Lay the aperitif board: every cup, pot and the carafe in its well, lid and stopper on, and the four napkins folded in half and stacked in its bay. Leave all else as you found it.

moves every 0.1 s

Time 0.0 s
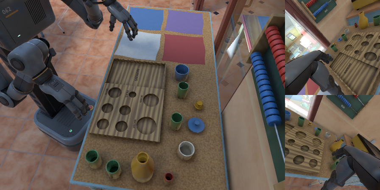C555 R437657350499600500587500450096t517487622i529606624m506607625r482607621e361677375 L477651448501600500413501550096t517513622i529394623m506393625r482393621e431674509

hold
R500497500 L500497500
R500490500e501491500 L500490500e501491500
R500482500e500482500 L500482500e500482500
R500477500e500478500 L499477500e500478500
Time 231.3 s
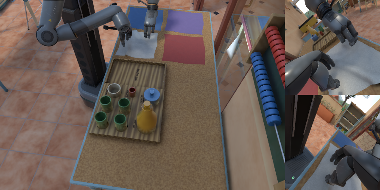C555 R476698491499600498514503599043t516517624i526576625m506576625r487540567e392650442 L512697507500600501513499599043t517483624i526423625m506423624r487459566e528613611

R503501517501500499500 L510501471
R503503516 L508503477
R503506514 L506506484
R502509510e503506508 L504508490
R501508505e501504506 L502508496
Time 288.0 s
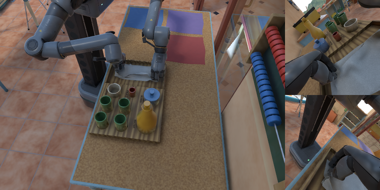C555 R469702438500600497510503599006t516536624i525558624m506558625r487540567e383657426 L518702424501600503514497599001t517462623i524444624m506445624r487460565e521631533

R500497499501501501500t500489500i501511501m500517501 L501495499499500500500t500507501i501494501m500493501r500500501
R500491499502502501500t500488500i501511501m500518500 L500489500498500500500t500513501i501488501m500487501
R502485498501502500500i501507500m500509499 L499483500498500500500t500513500i501488500m500487500r500500501
R506483494501502500500m500499499 L496479497498500500500
R511484489501502500500m500495500 L493478494498500500500
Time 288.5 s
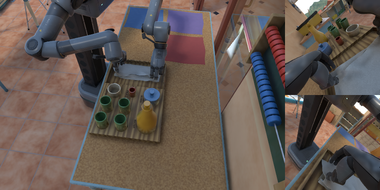C555 R470696436499600499513501599032t516523624i526570625m506573625r487540567e384656424 L517694423501600500514500599029t517476623i526431625m506430624r487460566e523628535

R515487483m500496500 L494484494
R517491480 L496491495e498493497
R517493481 L497494496e497494495
R515493484 L497495498
R512494488 L497496499
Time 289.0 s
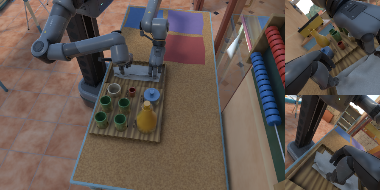C555 R479691426499600500514500599031t516523624i526570625m506571625r487540567e394655419 L515690421501600500514500599030t517476623i526430625m506430624r487460566e522625533

R509496491 L497497499
R506497493
R504498496 L499499499
R502499498
hold
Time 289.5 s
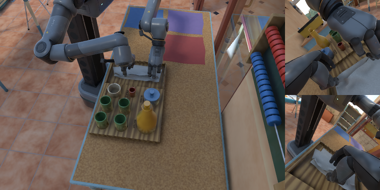C555 R481690424499600500514500599031t516523624i526570625m506571625r487540567e397654418 L515689421501600500514500599030t517476623i526430625m506430624r487460566e521624533

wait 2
R499500501 L498500500t500499500i500501500m500502500
L495502499t501491498i500504499m500504499r500500499
R498500500 L490504497501500500500t500498500i500502500m500502500r500500501
R496499500 L485506496t500495499i500503499m500503499r500501500
R495499500 L481507495502500500500t501483495i499509498m500509497r500500498
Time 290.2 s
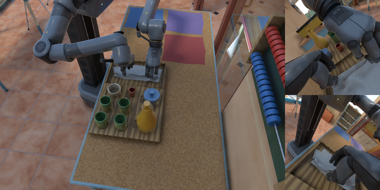C555 R480690424499600500514500599031t516523624i526570625m506571625r487540567e396654418 L511690420501600501514499599022t517472623i525433624m506433624r487460567e520625531

R493498501 L478509494502500500500t500499500i500501500m500501500r500499500
R488497501 L481512495t501490497i500505499m500505499r500499499
R485497500 L485514496501500500500t499510503i500496501m500496502r500500502
R488498500 L492514498i500497501
R494499500 L497513500
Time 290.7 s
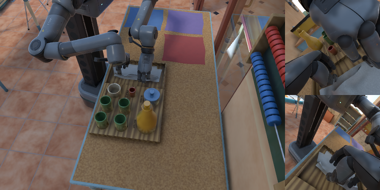C555 R475689424500600499514501599031t516523624i526570625m506571625r487540567e391653420 L502696417500600503514497599013t517466622i525436624m506436624r487459566e515628527

L500509500
R500500500 L501506500
L500505500
L499505500
L500505500
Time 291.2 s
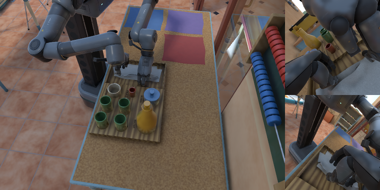C555 R474689424499600500514501599031t516523624i526570625m506571625r487540567e391653420 L502701417500600503514497599022t517472623i525434624m506434624r487460567e514631526

L500505500
L500503500
L500502501e500497498
hold
hold
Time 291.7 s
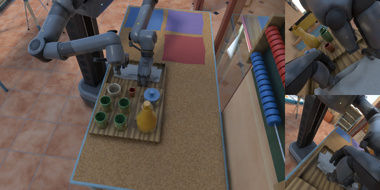C555 R474689424499600500514501599031t516523624i526570625m506571625r487540567e391654420 L502702417500600503514497599022t517472623i525434624m506434624r487460567e514630526

hold
Lt501493500i500499500m500507500
Li499507500
Lm500506500
hold
hold
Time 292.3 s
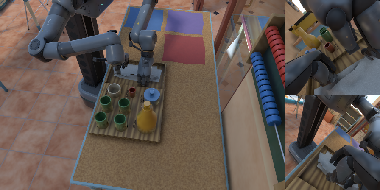C555 R474689424499600500514501599031t516523624i526570625m506571625r487540567e391654420 L502702417500600503514497599009t518466623i525440625m506441625r487460567e514630526

Li500502500
hold
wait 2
L500498500
R500500501 L500494501
R500500503 L500487501i500501500
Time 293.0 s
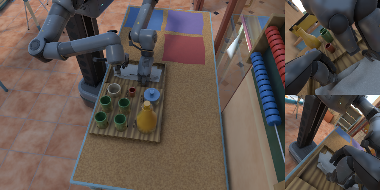C555 R474689424499600500514501599031t516523624i526570625m506571625r487540567e391654420 L502701417500600503514497599007t518465623i525442625m506441624r487460567e514630526

R500500507499500499500 L502482502499500500500
R500500515496500500500 L508483510497500500500
R500501522493499501500 L514486520494500501500
R500501524490499501500 L520492528491500501500
R500501523489500501500 L523497532489500502500
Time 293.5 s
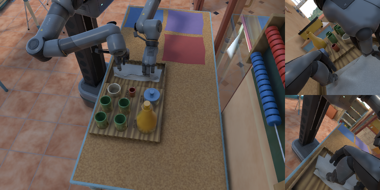C555 R474689433498599487513513598031t516523624i526570625m506571625r487540567e389653420 L509693426500600492514508599007t518465623i524442625m506441624r487460567e525626538

R499502522490500501500 L522500532489500502500e526507547
R498502519491500501500 L519501530490500502500e520508543
R498502514493500500500 L513501521493500502500e512508531
R499502509496500500500 L508502512e505506517
R500502506497500500500e500473491 L505502507498501500500e502504510
